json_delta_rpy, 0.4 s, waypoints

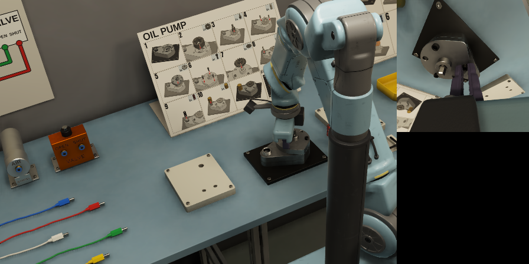R 424 -2 74, -1 0 -100, -79 61 1, 8. Camera -518 540 972, 75 -25 -61, -40 -91 -12

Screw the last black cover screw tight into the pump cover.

{"arm": {"position": {"x": -0.7, "y": -2.5, "z": -0.1}, "rotation": {"roll": -0.1, "pitch": -0.1, "yaw": -33.4}, "grip": 0.00}}
